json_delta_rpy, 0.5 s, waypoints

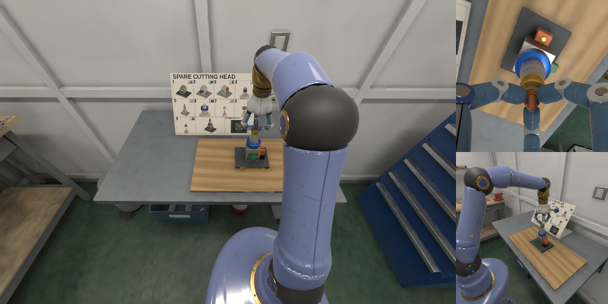R 530 14 197, 2 1 -100, -99 14 -2, 13, tips 0 -15 131, 13 7 132, -12 7 132. Base. Camera 18 147 646, 66 -3 -75, -5 -100 0

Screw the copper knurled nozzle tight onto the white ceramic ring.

{"arm": {"position": {"x": 1.0, "y": 0.0, "z": -0.8}, "rotation": {"roll": 0.0, "pitch": 0.0, "yaw": -31.5}, "grip": 0.00, "thumb": {"thumb_x": 0.0, "thumb_y": 3.6, "thumb_z": -2.0}, "index": {"index_x": -6.2, "index_y": -3.1, "index_z": -4.0}, "middle": {"middle_x": 5.0, "middle_y": -4.0, "middle_z": -4.1}}, "base": {"forward": 0.1, "left": 0.2, "turn_left": 0.0}}
